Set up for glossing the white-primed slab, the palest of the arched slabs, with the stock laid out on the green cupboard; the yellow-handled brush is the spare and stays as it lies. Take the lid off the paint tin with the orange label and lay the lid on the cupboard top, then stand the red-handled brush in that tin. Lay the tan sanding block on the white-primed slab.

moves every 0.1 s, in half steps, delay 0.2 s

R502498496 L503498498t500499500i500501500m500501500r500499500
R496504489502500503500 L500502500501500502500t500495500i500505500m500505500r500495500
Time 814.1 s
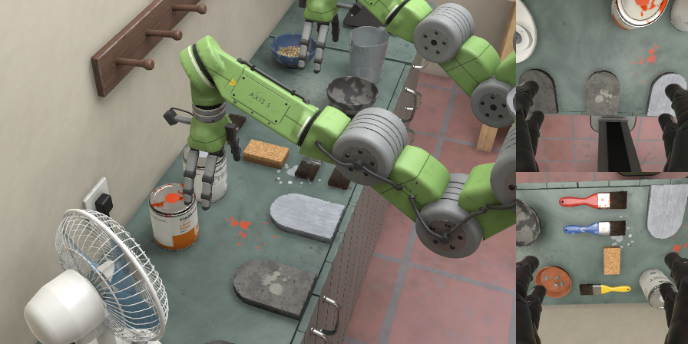C541 R532699582499600500462500407126t518426647i518574647m482574647r482426647e591664539 L474710484500600499537501593126t518574647i518426647m482426647r482574647e541663447

R489514476503500510500 L494506506502502503500i500505500m500505500r500495500
R476528458506498515500 L491512512503504505500t500495500i500505500m500505500r500495500
R464538442507498521500 L488516516504504507500t500497501i500506502m500506502r500494502
R458544430509498525500 L484524521505504509500t500486503i500522504m500522504r500478504
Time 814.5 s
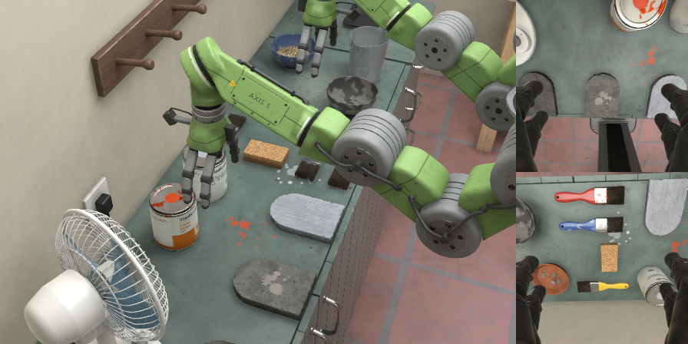C541 R530702579495600502463500407126t518426647i518574647m482574647r482426647e591668537 L473711485499600500537500593122t518569647i518431647m482431647r482569647e541663447

R455548425509498527500 L479528528506506510500t500499501i500503501m500503501r500497501
R451550422510498529500 L475532533507508512500t500492501i500514501m500514501r500486501
R449552423511498531500 L472534536507508512500t500507498i500489497m500489497r500511497
R448552421511498531500e528574452 L471534537508508514500t500505498
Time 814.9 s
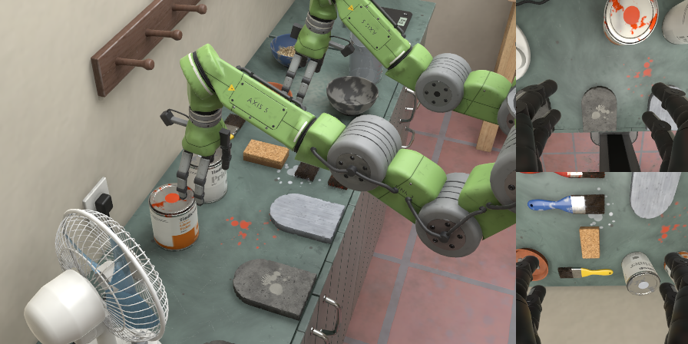C541 R520712565477597508464499407126t518426647i518574647m482574647r482426647e593688530 L469717491493600503541500591103t518562649i518443650m482443650r482557650e540668449

R450550420509498532500 L471534537509508516500
R452550419509498532500 L472534536509508516500
R451550422511498531500 L472532536508508514500
R448552421511498531500 L472534536508508514500
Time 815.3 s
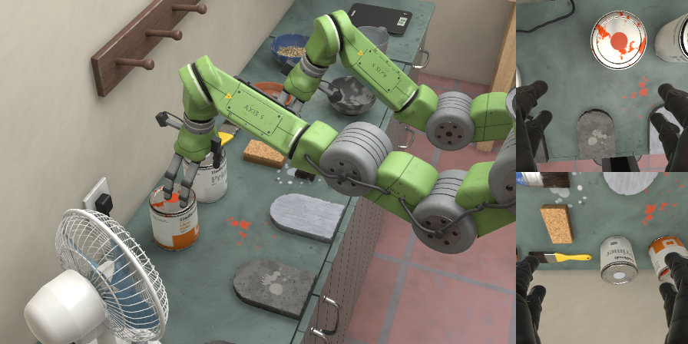C541 R508723548456589515465499406126t518426647i518574647m482574647r482426647e598705520 L462725499485598509546499589116t518567647i518434647m482434647r482566647e538674452

R445552423512498532500 L472534536509508516500
R446552425512498532500 L473532534508506514500
R447552424512498532500 L478530531507506512500
R447552424512498532500e514516488 L483522526506506510500e494528510
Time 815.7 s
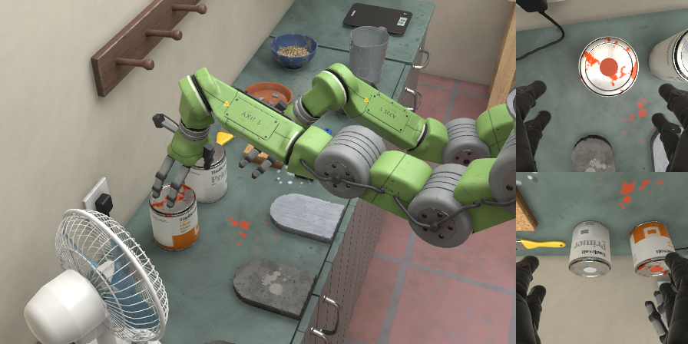C541 R496735532439576521466499406126t518426647i518574647m482574647r482426647e605717512 L455732507476596515551499586117t518567647i518434647m482434647r482566647e536677455

R447552424511496531500 L487518521506504510500
R451550427510496529500 L488512516505504509500
R456542435509498527500 L493510511
R466534448508498523500 L496506505502502503500
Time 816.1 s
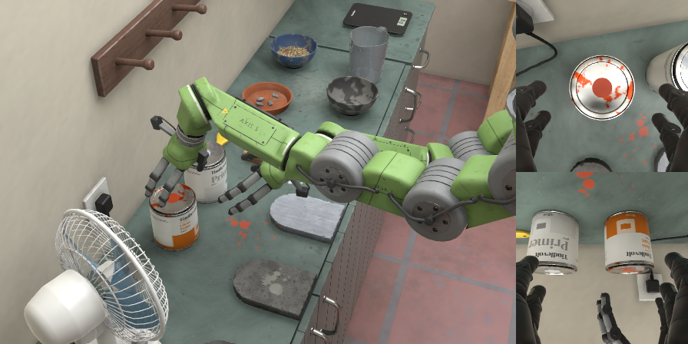C541 R485746515424560526468499405126t518426647i518574647m482574647r482426647e609722507 L451737513471594519554500584117t518567647i518434647m482434647r482566647e534682457

R476524463505498518500 L501502502
R485510478503498510500
R495502491
R500498500501498502500
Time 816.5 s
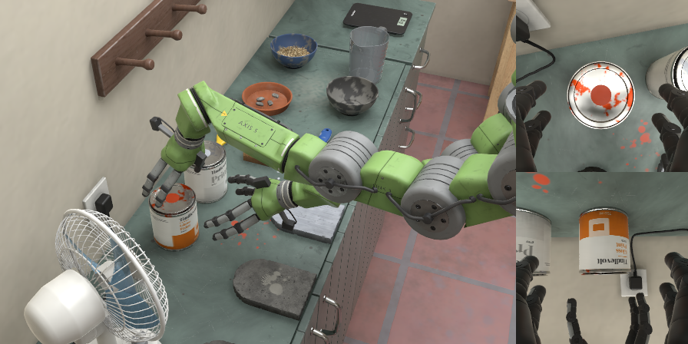C541 R478753505416547527469499405126t518426647i518574647m482574647r482426647e607724504 L450738514469593521556500583118t518567647i518434647m482434647r482566647e534682457

hold
hold
hold
hold
